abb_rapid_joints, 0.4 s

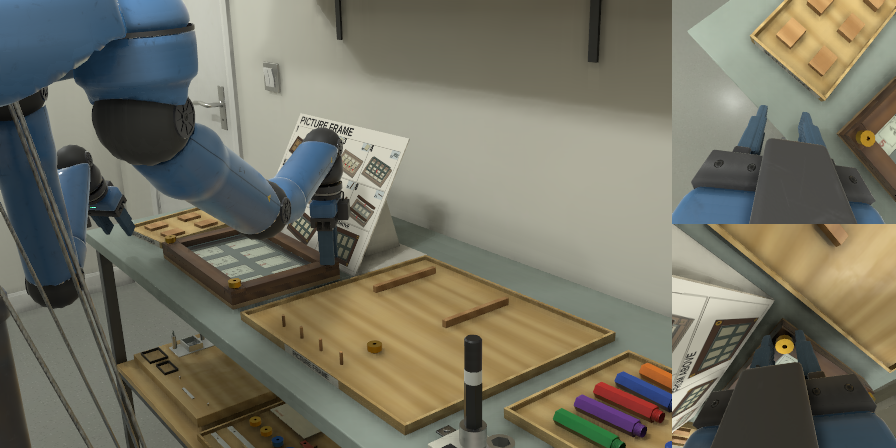R joints -31 50 52 0 -102 81, 611 100 903, 0 0 -100, -76 -64 0, 32. L joints 55 6 118 14 -92 -20, 393 576 915, 49 29 -82, 51 -86 0, 46. Torso joints 643. Base. Camera -361 -1065 1470, 62 72 -31, 75 -66 -5
T_ROB_R: MoveAbsJ [-30.7,49.5,51.9,-0.1,-101.6,80.6], vmax, fine, tool0;
T_ROB_R: g_MoveTo 32.5;
T_ROB_L: MoveAbsJ [55.4,6.2,118.2,13.7,-92.3,-20.4], vmax, fine, tool0;
T_ROB_L: g_MoveTo 46.2;
Set_torso [642.7];
Set_base [0.0,0.0,0.0];

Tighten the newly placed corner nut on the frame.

T_ROB_R: MoveAbsJ [-30.7,49.4,52.2,0.1,-101.9,49.2], vmax, fine, tool0;
Set_base [0.0,0.1,0.0];
